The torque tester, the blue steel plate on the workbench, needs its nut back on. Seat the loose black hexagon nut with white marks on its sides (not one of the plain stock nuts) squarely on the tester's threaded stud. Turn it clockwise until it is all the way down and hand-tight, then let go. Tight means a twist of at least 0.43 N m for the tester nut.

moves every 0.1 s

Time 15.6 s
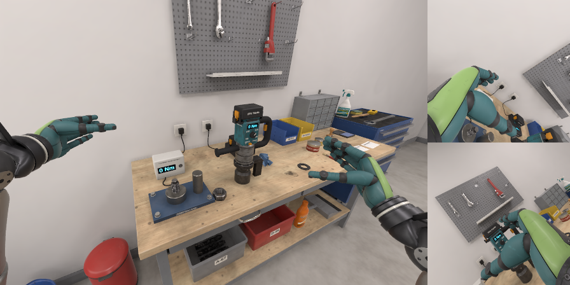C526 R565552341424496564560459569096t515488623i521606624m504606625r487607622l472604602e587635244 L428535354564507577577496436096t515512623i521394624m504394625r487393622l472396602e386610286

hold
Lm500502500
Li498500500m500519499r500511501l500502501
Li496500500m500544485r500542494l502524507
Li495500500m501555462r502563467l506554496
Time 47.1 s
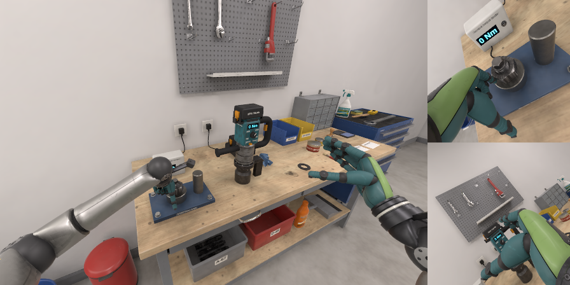C526 R565552341424496564560459569096t515488623i521606624m504606625r487607622l472604602e587635244 L456624382512599496544491410070t515512623i512398625m506457574r490460566l479461560e398597309

R500500500 L499499502i500489496
Li502489496
L498499508
L495498518i504494498
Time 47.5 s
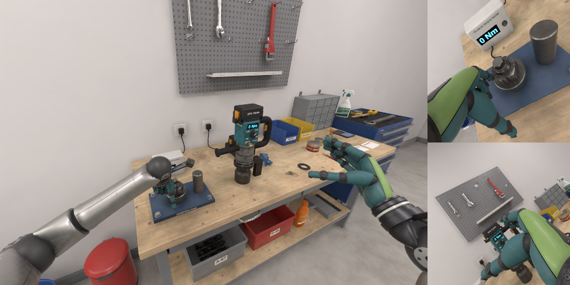C526 R565552341424496565560459569096t515488623i521606624m504606625r487607622l472604602e587635245 L455624383511599496544491411073t515512623i511391622m506457574r490460566l479461560e398597309

L492494525
L488488524i505498500
L495483520i503502501
L511480516i500506503
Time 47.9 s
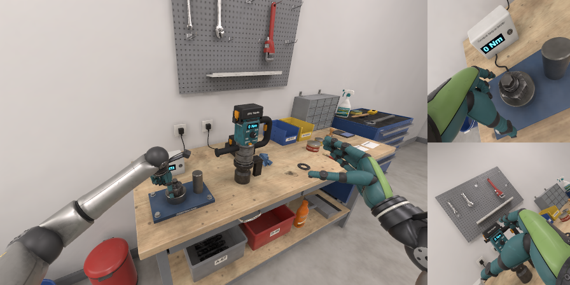C526 R565552341424496565560459569096t515488623i521606624m504606625r487607622l472604602e587635245 L452619393512599496544491411075t515512623i516388621m506457574r490460566l479461560e401595313

L529486514i499506502
L541498512i499504502e533498519
L542511505
L533520496
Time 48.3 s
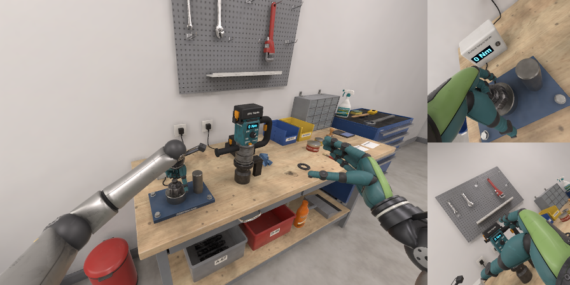C526 R565552341424496565560459569096t515488623i521606624m504606625r487607622l472604602e587635245 L467618397512599496544491411072t515512623i515394623m506457574r490460566l479461560e414594320

L518520485
L502512475
L489505469
L481502470
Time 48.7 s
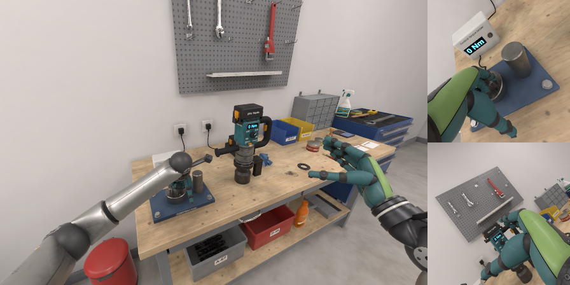C526 R565552341424496564560459569096t515488623i521606624m504606625r487607622l472604602e587635244 L470623388512599496543492410073t515512623i520393624m506457574r490460566l479461560e411599316

L471501477i497501500
R499500499 L460501488i493499499
L462502499i492492497e474492487
L480501504i495484495
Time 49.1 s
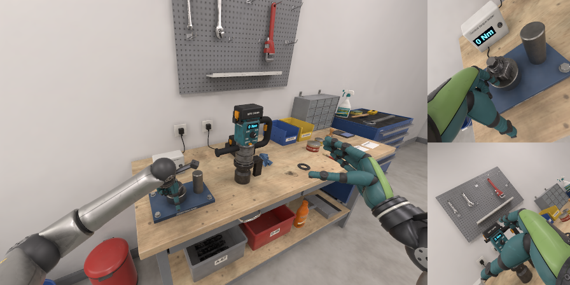C526 R565552340424496564560459569096t515488623i521606624m504606625r487607622l472604602e587635244 L458624381511599496543492410066t515512623i516406627m506457574r490460566l479461560e399598310

Li495483494
R500500500 L500499502i498487495
hold
Li502493497
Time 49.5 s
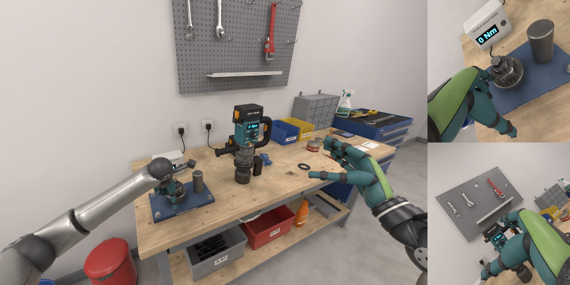C526 R565552340424496565560459569096t515488623i521606624m504606625r487607622l472604602e587635244 L457624382511599496544491411073t515512623i510392622m506457574r490460566l479461560e398598309

Li503496498
L499499503i504496499
L495500509i505497499
L493500514i506500501
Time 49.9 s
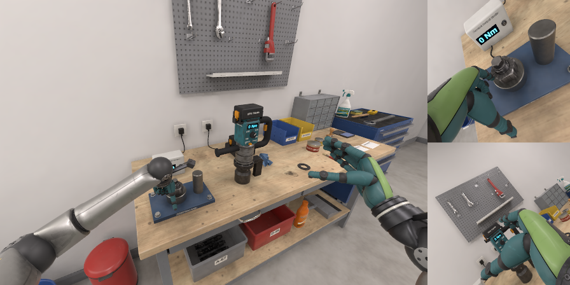C526 R565552340424496565560459569096t515488623i521606624m504606625r487607622l472604602e587635245 L456624382511599496544491411074t515512623i511391622m506457574r490460566l479461560e398597309

L495500516i506502501
L496497517i505503502
L492491520i504505502
L493484521i503505502
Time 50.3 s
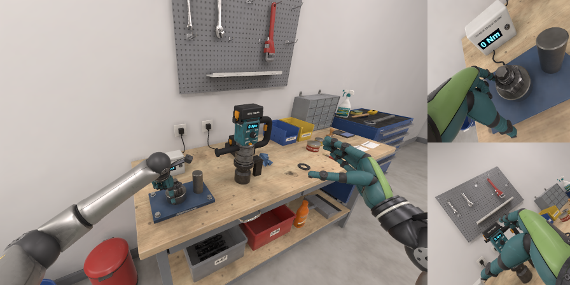C526 R565552340424496565560459569096t515488623i521606624m504606625r487607622l472604602e587635244 L452622390511599496544491411071t515512623i517395624m506457574r490460566l479461560e399596311

L506479518i501505502
R501500500 L523482515i498499500
L538494513i498496499
L544506508
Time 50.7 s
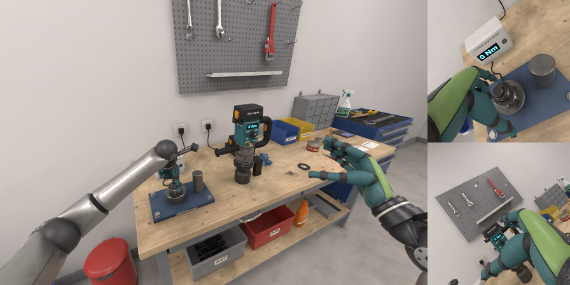C526 R565552341424496565560459569096t515488623i521606624m504606625r487607622l472604602e587635244 L461616397512599496544491411071t515512623i516397624m506457574r490460566l479461560e410594318

L537517498i499498499
L524521488
L507516478e491509492
L494506472
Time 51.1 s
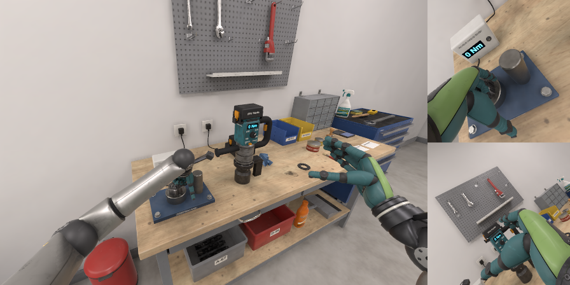C526 R565552340424496564560459569096t515488623i521606624m504606625r487607622l472604602e587635244 L471623392511599496544491411072t515512623i515395624m506457574r490460566l479461560e414598318

L487502472
L483501478
R499500500 L475501483
L472501489i492497498
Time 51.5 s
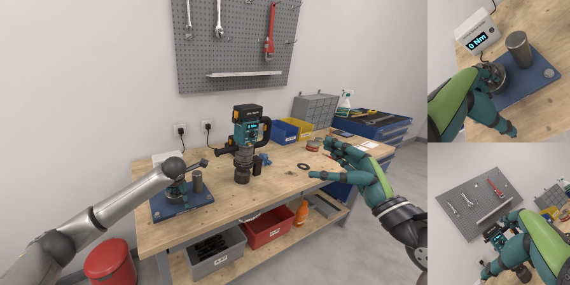C526 R565552341424496564560459569096t515488623i521606624m504606625r487607622l472604602e587635245 L466624382512599496542492410067t515512623i521403626m506457574r490460566l479461560e404599313

L480501497i492490496
Li495486495
Li497484495
L498500503i498484495
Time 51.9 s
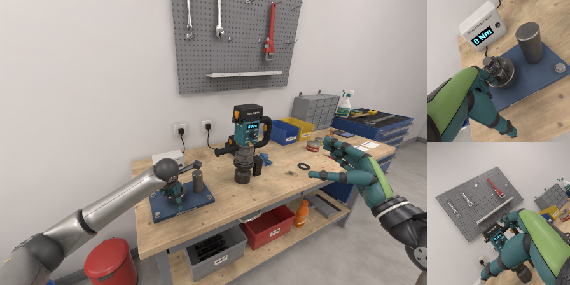C526 R565552341424496564560459569096t515488623i521606624m504606625r487607622l472604602e587635245 L462624381512599496543491410067t515512623i514404626m506457574r490460566l479461560e401599311

Li499485495
hold
R499500501 Li501486495
Li501486496
Li502487496
Li502488497
hold
Li502489498
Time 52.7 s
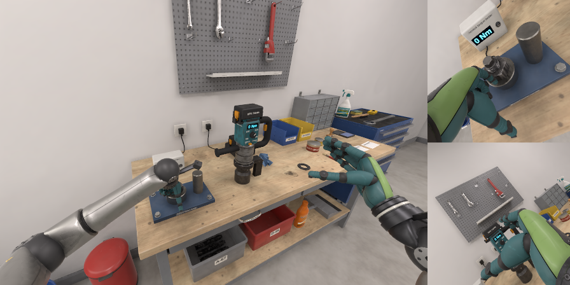C526 R565552341424496564560459569096t515488623i521606624m504606625r487607622l472604602e587635245 L462624380512599496544491410067t515512623i514404625m506457574r490460566l479461560e401599311

hold
Li502490498
Li502490497
hold
Li503489497
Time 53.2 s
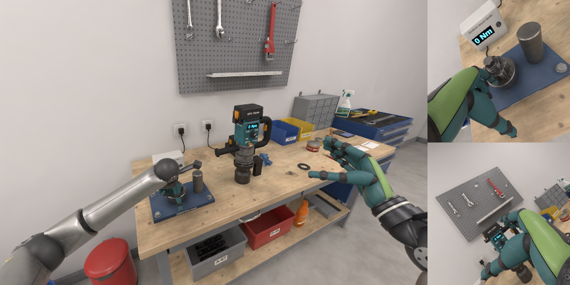C526 R565552341424496564560459569096t515488623i521606624m504606625r487607622l472604602e587635245 L461624381511599496544491411067t515512623i515405626m506457574r490460566l479461560e401599311

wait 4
Li502489497
L499499503t500494502i501495500
L501494495t500491501i500503500
L504487487
L502477490502501496500i499502499
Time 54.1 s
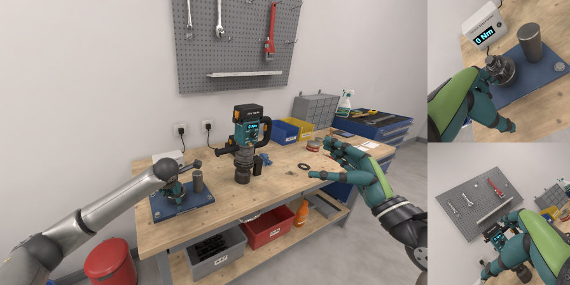C526 R565552341424496564560459569096t515488623i521606624m504606625r487607622l472604602e587635244 L462622378512599496544491411059t515505625i516405626m506457574r490460566l479461560e401599311

L497468503504502493500t499496500i499501499
L494471512505503490500t500494501i500504500l500500499e488489497
L493479517506504488500t500498500i500501500l500500499
L491489519507504488500t500498500l500500499
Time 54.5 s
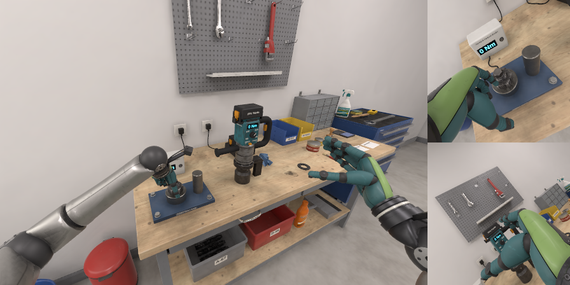C526 R565552341424496564560459569096t515488623i521606624m504606625r487607622l472604602e587635244 L461609382525597503539492408051t515499625i515409626m506457574r490460566l479461559e396595309

L492498519506503488500l500500501
L492503520506503487500l500500501
L492506520507503488500
L492509520507503488500
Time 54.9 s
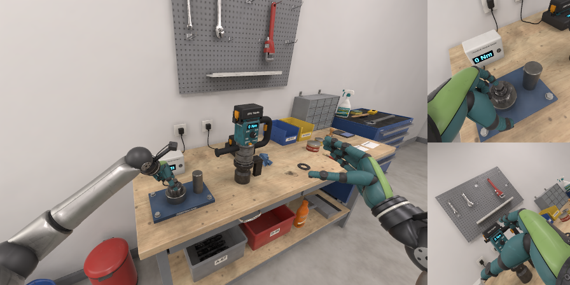C526 R565552341424496564560459569096t515488623i521606624m504606625r487607622l472604602e587635244 L458609389540591509534494406052t515499625i515408625m506457574r490460566l479461560e391597304

L493511518506503489500
L493514516506503490500
L494518513506502491500
L495523510504501493500
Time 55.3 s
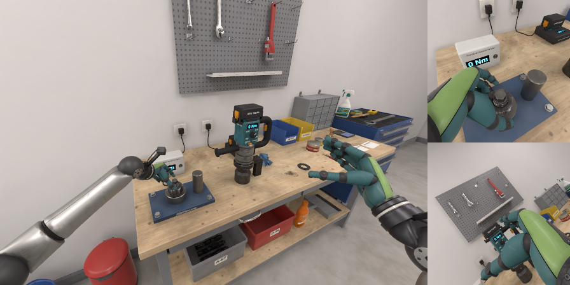C526 R565552341424496564560459569096t515488623i521606624m504606625r487607622l472604602e587635244 L456615398556581515528498404052t515499625i515408625m506457574r490460566l478461560e389601299

L497523507503501495500
L498522505502501496500
L498520504502501497500
L499514502501500498500
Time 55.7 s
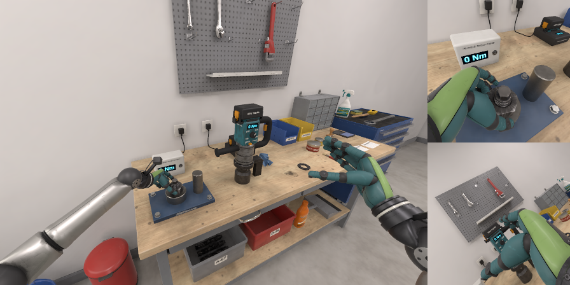C526 R565552341424496564560459569096t515488623i521606624m504606625r487607622l472604602e587635244 L455623400561578516526499404052t515499625i515408625m506457574r490460566l478461560e389605296

L500506501
hold
L500502500500500500500
hold
Lt500499500i500501500
Lt500493500i500507500
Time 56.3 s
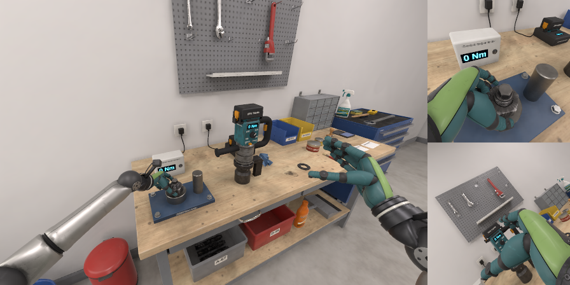C526 R565552341424496564560459569096t515488623i521606624m504606625r487607622l472604602e587635245 L455626401562576517526500404051t515499625i515408625m506457573r490460566l478461560e389605296

Lt500489500i500512500
Lt500489500i500512500
Lt500490500i500512500
Lt500495500i500505500l500500499
Lt501481498i502518497m500500498r500500498l501500497
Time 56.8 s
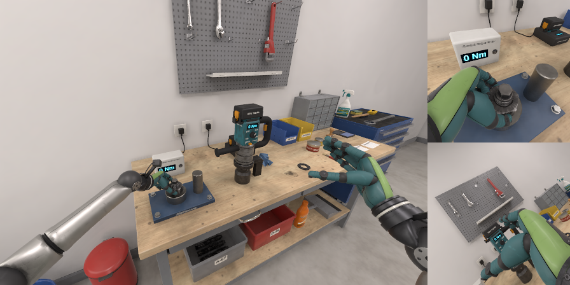C526 R565552341424496564560459569096t515488623i521606624m504606625r487607622l472604602e587635245 L455626401562576517526500404038t515490625i515419626m506457573r490460566l478461560e389605296

Lt503467493i504531492m500500497r500500497
Lt503463492i504535491m500500497r500500497
Lt503460490i504537489m500500497r500500497l501500497
Lm500500497r500500497
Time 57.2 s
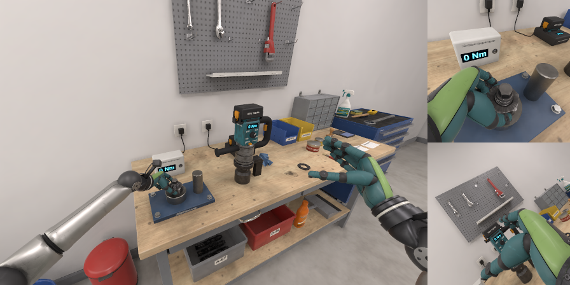C526 R565552341424496564560459569096t515488623i521606624m504606625r487607622l472604602e587635245 L455626401562577517526500404035t516489625i517420625m506457569r490460562l479461556e389605296

Lm500500497r500500497
Lt502461490m500500497r500500497l500500498
hold
L501501501500506500500m500500497r500499497l500499498
L501501502500513500500
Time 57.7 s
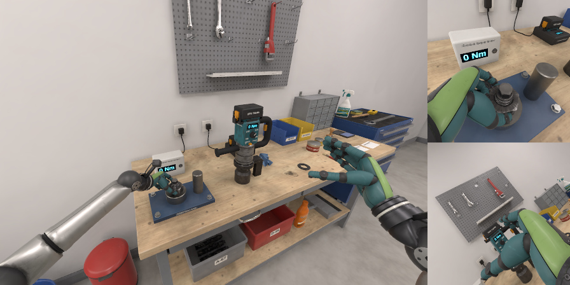C526 R565552341424496564560459569096t515488623i521606624m504606625r487607622l472604602e587635245 L455626401563577515523500403035t516488625i517420625m506457566r491460559l479460553e389605296

L501500502500516500500
L501500502501517500500m500499498r499499499l500499499
L501500502501518500500
L501500502500518500500
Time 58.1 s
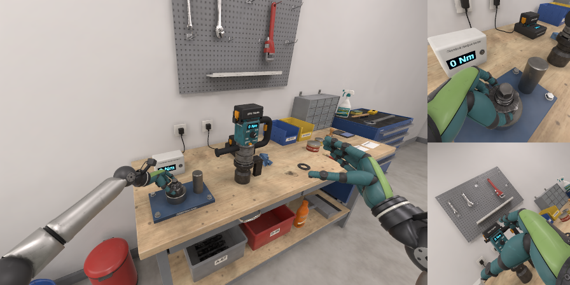C526 R565552341424496565560459569096t515488623i521606624m504606625r487607622l472604602e587635244 L455626401564577500499500400036t518489625i516421625m506456563r490459557l479459552e391603299

L502500502499518500500m500499500r500499499l500499499
L502500501500518500500
L501500501500518500500
L501500501499519500500
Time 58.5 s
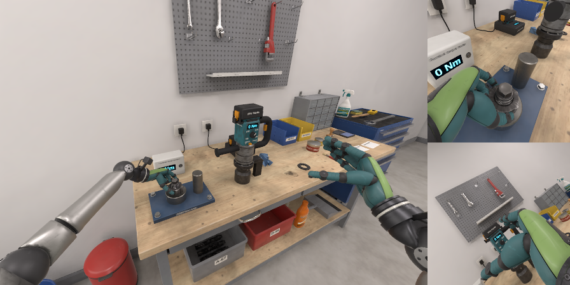C526 R565552341424496565560459569096t515488623i521606624m504606625r487607622l472604602e587635244 L455626401562577485476501403036t520489625i515421625m506455563r490458556l478458551e396603305

L501499501499520500500t496461489r500499500
L502499501499519500500
L501499501499519500500
L501499501499519500500t494461489
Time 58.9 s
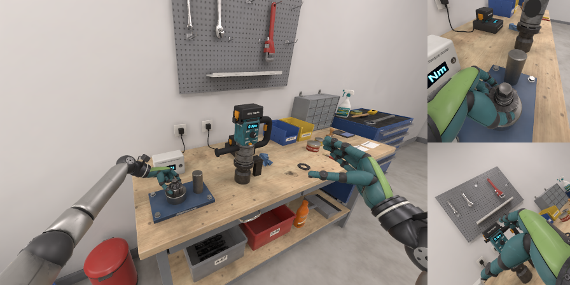C526 R565552341424496565560459569096t515488623i521606624m504606625r487607622l472604602e587635244 L455626402557577470453501412036t522489625i514421625m506455563r490457556l478458551e405600313

L501499500500514500500
L501499499499508501500t490461489
hold
Lt488461489i506538489
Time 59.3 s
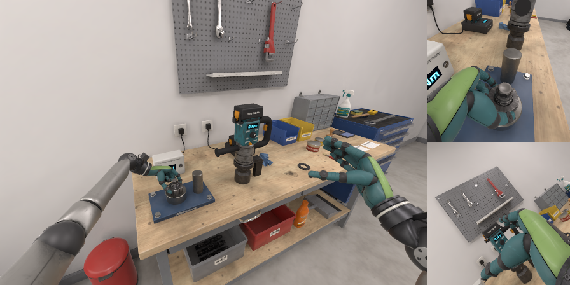C526 R565552341424496565560459569096t515488623i521606624m504606625r487607622l472604602e587635244 L455626402554577465445501417037t523489625i514420625m506455563r490457556l478458551e409597316

L500499499499504500500t490466492i505533492
Lt495485499i503514499
L500499499t501500500i501500500
Lt500501500i500499500
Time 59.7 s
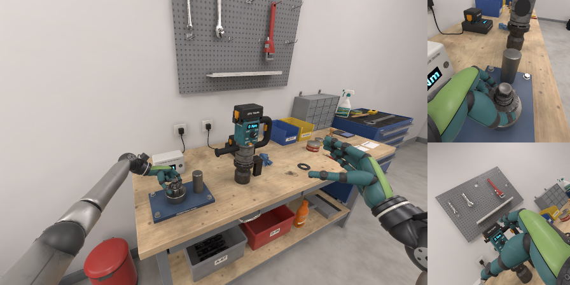C526 R565552341424496565560459569096t515488623i521606624m504606625r487607622l472604602e587635244 L455626402554577465444501417039t523490625i513419625m506455563r490457556l478458551e409597316

Lt500501500i500499500
Lt500502500i501499500
Lt500504499i501497500m500500501
Lt496508499i502491500m500500502r500502504l500501501
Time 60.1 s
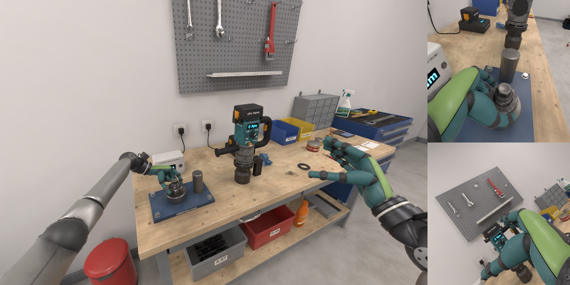C526 R565552341424496565560459569096t515488623i521606624m504606625r487607622l472604602e587635244 L455626401553576463442500418043t523493625i513415625m506455563r490457556l478458551e410596318

Lt494508499i502487500m500503506r500501504l501502505
Lt494505500i501492500m500502510r500500505l500502504
Lt496501500i501499500m500500508r500501505l500501506
Lt497499500i500503500m500499508r500501505l500501504
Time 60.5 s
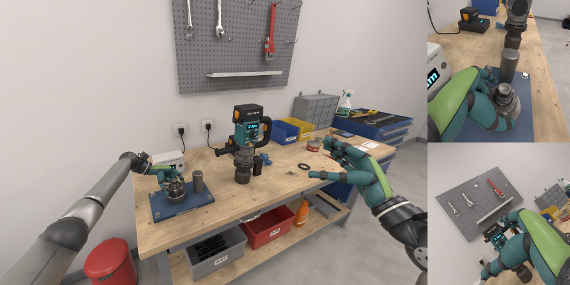C526 R565552341424496564560459569096t515488623i521606624m504606625r487607622l472604602e587635244 L455626401553576463442500419055t517500624i515404625m506457571r490458561l478460555e410596318

L500500500m500499507r500502503l501501504
L500491498m499499507r500500502l501500502
L500480496
L500471493m500500499
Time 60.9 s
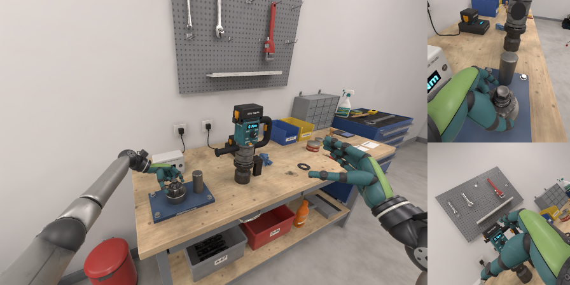C526 R565552341424496564560459569096t515488623i521606624m504606625r487607622l472604602e587635244 L455622401552577463442500419053t515499624i515407625m506456579r490460566l479461559e409595317

L499468489m500501496e483492494
L498469481m500501495
L497470471m500500497
L497471463
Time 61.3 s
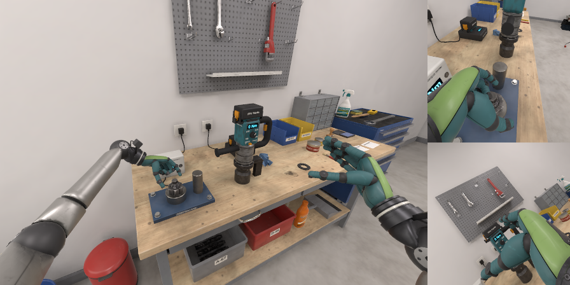C526 R565552341424496564560459569096t515488623i521606624m504606625r487607622l472604602e587635244 L455609394552577463442500419053t515499624i515407625m506457575r490460566l479461560e399594312

L497472461
L497474461
L497476464
L497479469
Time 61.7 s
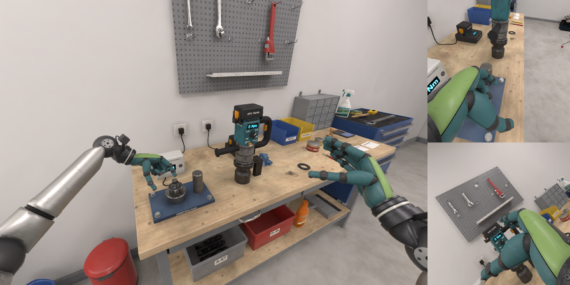C526 R565552341424496564560459569096t515488623i521606624m504606625r487607622l472604602e587635244 L454598377552577463442500419053t515499624i515407625m506456574r490460566l479461560e386592301

L498484477
L499491487
L500497495
hold
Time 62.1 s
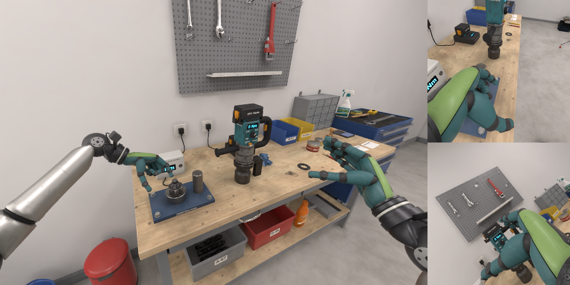C526 R565552341424496564560459569096t515488623i521606624m504606625r487607622l472604602e587635244 L453592369552577463442500419053t515499624i515407625m506456574r490460566l479461560e381590297

hold
hold
hold
hold
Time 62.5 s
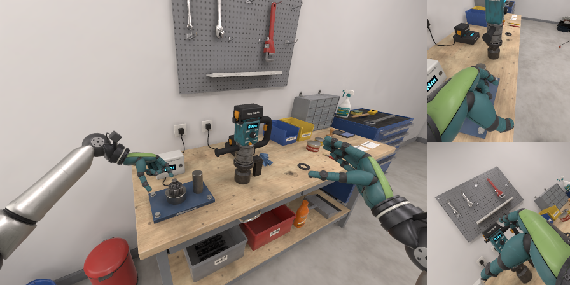C526 R565552341424496564560459569096t515488623i521606624m504606625r487607622l472604602e587635244 L453592369552577462442500419053t515499624i515407625m506456574r490460566l479461560e382590297

hold
hold
hold
hold
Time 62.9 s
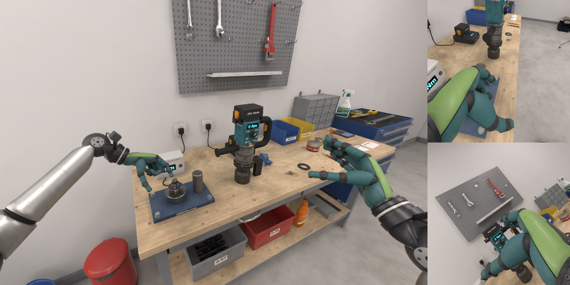C526 R565552341424496564560459569096t515488623i521606624m504606625r487607622l472604602e587635244 L453592369552576462442500419053t515499624i515407625m506456574r490460566l479461560e382590298

done
